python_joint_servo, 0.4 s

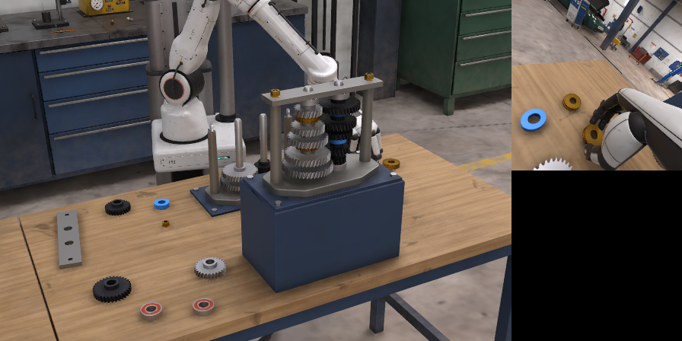R joints -61 17 117 -57 21 65, 381 504 827, 0 0 -100, 81 59 0, 41, tips 21 34 176, 35 97 178, 8 97 177, -14 58 83, -30 58 75. Torso joints 425. Base. Camera 2159 -73 1676, -90 13 -43, 16 99 -2
arm.servo_j([-1.062, 0.291, 2.039, -0.990, 0.373, 1.126])
arm.gripper.move(0.041)
arm.move_thumb(0.021, 0.034, 0.176)
arm.move_index(0.035, 0.097, 0.178)
arm.move_middle(0.008, 0.097, 0.177)
arm.move_ring(-0.014, 0.058, 0.083)
arm.move_little(-0.030, 0.058, 0.075)
torso.move(0.425)
base.move(0.000, 0.000, 0.000)

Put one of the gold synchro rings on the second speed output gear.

arm.servo_j([-1.063, 0.217, 2.012, -0.818, 0.456, 0.900])
arm.gripper.move(0.027)
arm.move_thumb(0.025, 0.069, 0.166)
arm.move_index(0.032, 0.078, 0.173)
arm.move_middle(0.008, 0.080, 0.171)
arm.move_ring(-0.014, 0.061, 0.080)
arm.move_little(-0.031, 0.059, 0.072)
